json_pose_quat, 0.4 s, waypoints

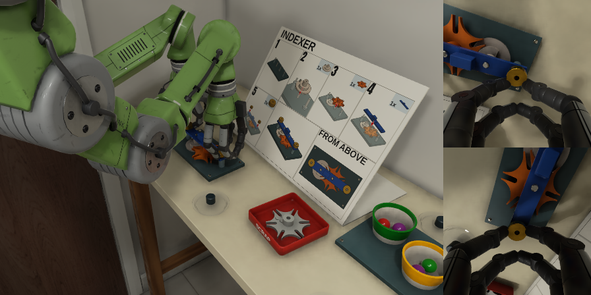R 488 18 57, 3 -7 -100, 93 38 0, 19, tips 18 -17 146, 18 18 146, -18 6 142, -18 -5 142. L 509 193 59, 15 4 -99, -28 96 0, 12, tips 18 13 145, 18 -16 146, -18 -5 142, -18 6 142. Base. Camera 63 -575 569, 47 68 -56, 82 -58 -1
{"right": {"position": [0.488, 0.018, 0.057], "rotation": [0.033, 0.557, 0.829, -0.021], "gripper": 0.019, "thumb": [0.018, -0.017, 0.146], "index": [0.018, 0.018, 0.146], "middle": [-0.018, 0.006, 0.142], "ring": [-0.018, -0.005, 0.142]}, "left": {"position": [0.509, 0.193, 0.059], "rotation": [0.077, -0.139, 0.987, 0.012], "gripper": 0.012, "thumb": [0.018, 0.013, 0.145], "index": [0.018, -0.016, 0.146], "middle": [-0.018, -0.005, 0.142], "ring": [-0.018, 0.006, 0.142]}, "base": [0.000, 0.000, 0.000]}

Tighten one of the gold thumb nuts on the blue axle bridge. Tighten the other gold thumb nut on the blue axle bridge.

{"right": {"position": [0.487, 0.018, 0.058], "rotation": [0.032, 0.560, 0.828, -0.021], "gripper": 0.005, "thumb": [0.018, 0.003, 0.136], "index": [0.016, -0.012, 0.132], "middle": [-0.018, -0.011, 0.132], "ring": [-0.018, 0.012, 0.133]}, "left": {"position": [0.497, 0.191, 0.059], "rotation": [0.067, -0.186, 0.980, 0.014], "gripper": 0.017, "thumb": [0.018, 0.016, 0.145], "index": [0.018, -0.018, 0.146], "middle": [-0.018, -0.008, 0.143], "ring": [-0.018, 0.009, 0.143]}}
